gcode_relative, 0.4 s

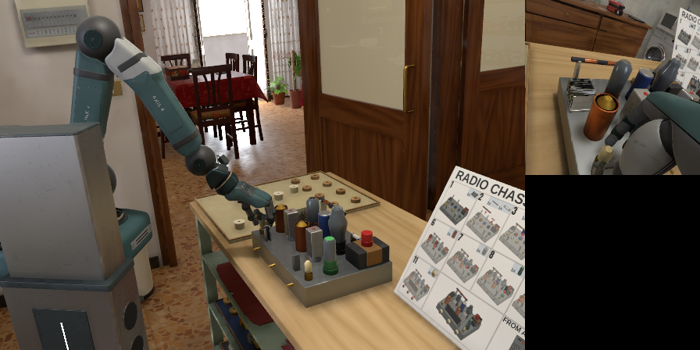R 185 -388 903, 33 -6 -94, -19 -98 -1, 12, tips 15 28 124, 16 66 125, 6 44 74. Base. Camera -944 -660 1422, 92 21 -32, 20 -98 -8

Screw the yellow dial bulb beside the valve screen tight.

G91 G1 X-0.7 Y0.2 Z1.8 A0.0 B0.0 C0.0 S12.1
